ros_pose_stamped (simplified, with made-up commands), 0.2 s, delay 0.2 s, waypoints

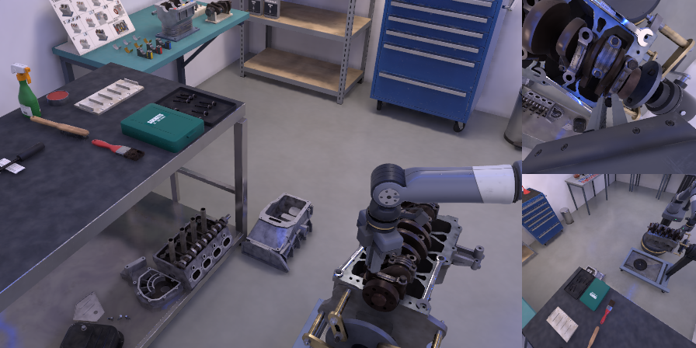R 630 188 1019, 0 -1 -100, -74 68 0, 13. Base. Camera 480 1026 1864, 37 -71 -60, -88 -48 2
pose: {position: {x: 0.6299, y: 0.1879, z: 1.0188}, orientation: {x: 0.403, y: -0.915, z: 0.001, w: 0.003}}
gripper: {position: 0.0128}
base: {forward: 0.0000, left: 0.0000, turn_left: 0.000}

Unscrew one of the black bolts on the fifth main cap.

pose: {position: {x: 0.6313, y: 0.1892, z: 1.0207}, orientation: {x: 0.754, y: -0.657, z: 0.002, w: 0.001}}
gripper: {position: 0.0000}
base: {forward: 0.0000, left: 0.0006, turn_left: 0.000}
